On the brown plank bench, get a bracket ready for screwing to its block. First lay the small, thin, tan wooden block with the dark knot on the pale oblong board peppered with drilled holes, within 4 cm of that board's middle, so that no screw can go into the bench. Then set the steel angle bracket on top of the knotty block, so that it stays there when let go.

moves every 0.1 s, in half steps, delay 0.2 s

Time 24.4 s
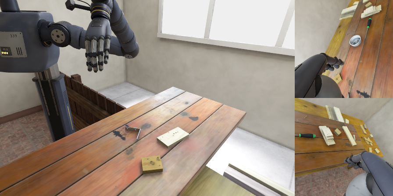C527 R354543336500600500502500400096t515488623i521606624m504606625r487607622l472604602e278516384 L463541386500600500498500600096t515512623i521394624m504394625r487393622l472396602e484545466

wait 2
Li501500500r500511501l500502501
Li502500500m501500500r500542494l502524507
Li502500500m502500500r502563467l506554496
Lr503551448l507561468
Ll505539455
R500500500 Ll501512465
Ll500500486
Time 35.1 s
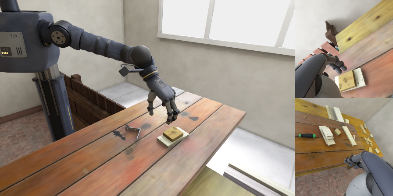C527 R354543336500600500502500400096t515488623i521606624m504606625r487607622l472604602e278516384 L514586376501600500418501557061t515491624i524415625m507414625r490460566l479461560e482553469

L433510504500466502500t499492500i500505500m500507500
L443514505502466502500t499491500i500505500
L455518504502466502500t500496500i500505500m500505500
L473520505500470500500t500497500i500505500m500505500
L490520503500476500500i500501500m500501500
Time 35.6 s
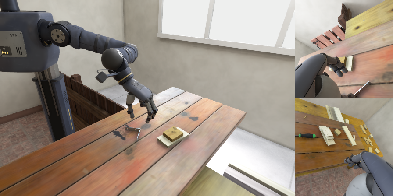C527 R354544336500600500502500400096t515488623i521606624m504606625r487607622l472604602e278516384 L497589377500600500404500527042t515481624i524424625m507424625r490460566l479461560e483550464

L498514502t501490498i500504499m500504499r500500499l500500499
Lt500498500i500501500m500501500r500500501l501500500
L500500502500500500500t501490498i500506499m499506499r500500499l500500499
Lt500503501i500500501m500499501r500500501l500500501
L500502500t500501501i500502501m500501501
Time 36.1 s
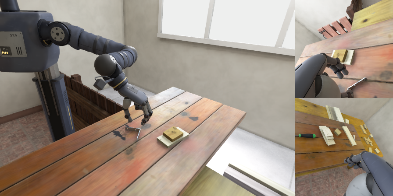C527 R354543336500600500502500400096t515488623i521606624m504606625r487607622l472604602e278516384 L496592377500600500401500516032t515476624i524428625m506429625r490460566l479461559e482553462

L502516496t499500500m500501500l501500500
L505530495t500498500i500503500m500503500
L505540495t500495499i500503499m500503499r500500499l500500499
L505542495t501490498i500506499m500505499r500500497l500500498
L502536496t500499500i500501500m500501500r500501500l500500501
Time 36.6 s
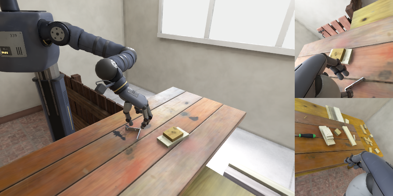C527 R354544336500600500502500400096t515488623i521606624m504606625r487607622l472604602e278516384 L497598376500600500401500516027t515474624i524432625m506432625r490460566l479461559e481556461

L502528498t500495499i500504499m500503499r500500499l500500499
L500520500t499503502i500502501m500502501r500500502l500500501
L498514502t500498500i500502500m500502500r500500501e502500500
Lt501489497i499506499m500506499r500499498l500499499
L500500500t500498500i500502500m500501500r499500500l500500501
